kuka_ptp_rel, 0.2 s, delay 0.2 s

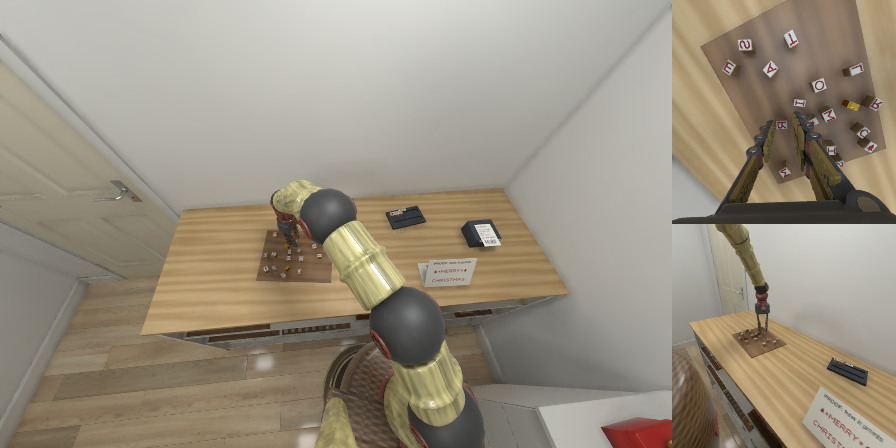R joints -49 45 27 64 -1 43 -33, 492 534 918, 0 -1 -100, -99 12 -1, 28. Torso joints 355. Base. Camera 46 219 1832, 53 14 -84, 26 -96 0

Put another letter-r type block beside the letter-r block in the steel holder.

PTP_REL {A1 0.04, A2 0.29, A3 -0.10, A4 -0.27, A5 -0.04, A6 0.14, A7 0.51}
